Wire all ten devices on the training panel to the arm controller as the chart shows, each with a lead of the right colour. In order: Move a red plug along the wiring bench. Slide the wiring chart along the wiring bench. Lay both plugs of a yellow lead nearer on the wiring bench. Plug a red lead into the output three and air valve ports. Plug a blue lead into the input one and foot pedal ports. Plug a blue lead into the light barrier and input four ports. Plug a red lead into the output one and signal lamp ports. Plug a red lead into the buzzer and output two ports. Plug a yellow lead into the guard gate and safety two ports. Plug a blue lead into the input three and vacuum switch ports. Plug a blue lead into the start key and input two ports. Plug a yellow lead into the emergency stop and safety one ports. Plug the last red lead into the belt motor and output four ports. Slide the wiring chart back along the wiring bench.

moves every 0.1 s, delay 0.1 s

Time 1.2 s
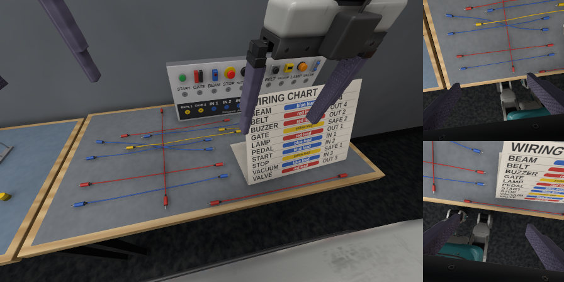C549 R531546304500600500598500520128e604491288 L434528309500600500598500520128e398475245 E489549

hold
E509500
E533500
E566500
E599500
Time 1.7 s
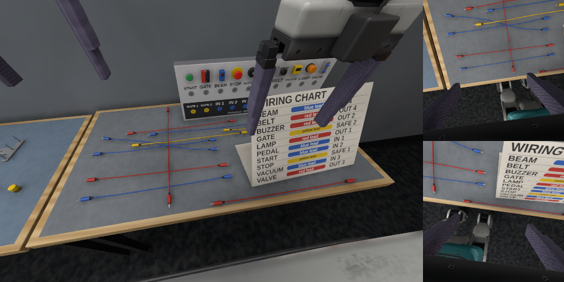C549 R537546301500600500599500512128e608491280 L440528313500600500599500513128e399475252 E493549

E623500
E634500
E630500
E612500
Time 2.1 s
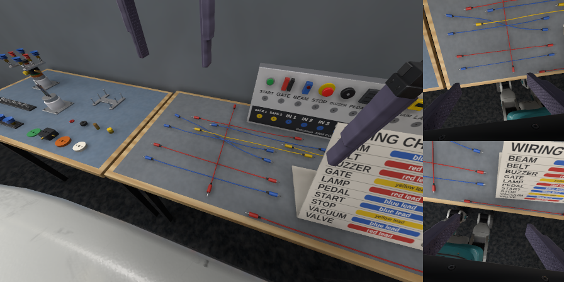C549 R566546274500600500592500461128e617491220 L488528332500600500592500462128e422475300 E523549

E581500
hold
hold
hold
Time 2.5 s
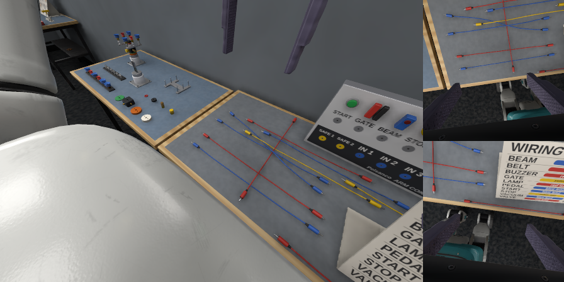C549 R576546249500600500574500433128e607491181 L523528330500600500574500433128e449475322 E542549

hold
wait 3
E495500
E474500
E442500
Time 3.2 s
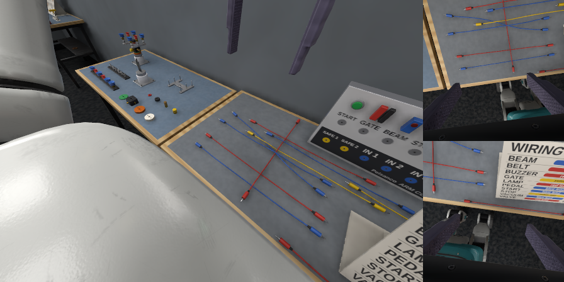C549 R576546248500600500573500432128e606491180 L523528330500600500574500432128e450475322 E543549

E409500
E390500
E390500
E409500
